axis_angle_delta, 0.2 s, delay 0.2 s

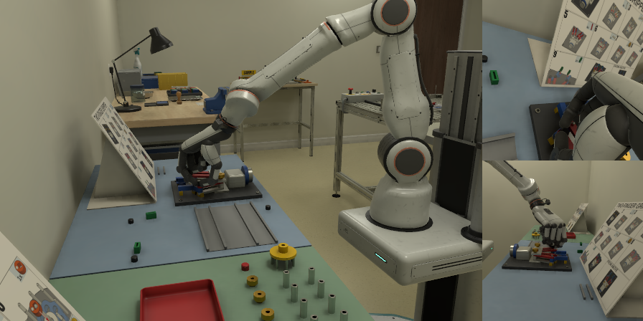R 553 -254 864, 3 2 -100, 71 -71 0, 0, tips 24 51 155, 26 80 156, 9 63 91, -14 61 81, -31 59 73. Base. Camera 765 870 1264, -28 -92 -28, -96 30 -2

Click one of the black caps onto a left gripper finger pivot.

position: 0.0 -0.1 0.5; rotation: 0.32 0.88 -0.34 0.1; thumb: 0.0 0.4 -0.1; index: 0.1 -0.4 -0.2; middle: 0.0 0.0 -0.1; ring: 0.0 0.0 -0.1; little: 0.1 0.0 0.0
